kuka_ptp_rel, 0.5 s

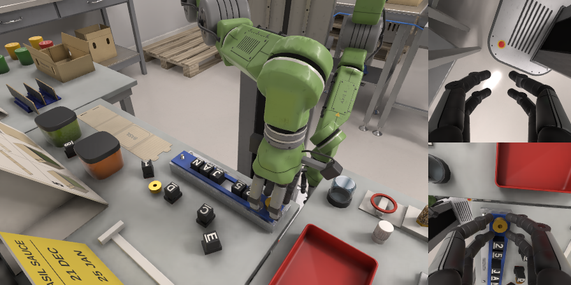R joints -40 7 70 23 42 -123 91, 465 123 905, 0 0 -100, 99 -15 0, 20, tips 18 -18 146, 18 19 146, -18 18 147, -18 -18 147. L joints -4 -54 30 75 16 -60 42, 127 195 577, 0 0 -100, -93 -36 0, 30, tips 18 23 147, 18 -23 146, -18 -23 146, -18 23 146. Torso joints 729. Base. Camera 802 169 1317, -70 -34 -64, -41 91 -3

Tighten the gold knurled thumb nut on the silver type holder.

R: PTP_REL {A1 0.13, A2 0.65, A3 -5.97, A4 8.18, A5 2.96, A6 -4.45, A7 -57.21}
L: GRIP(30.5)
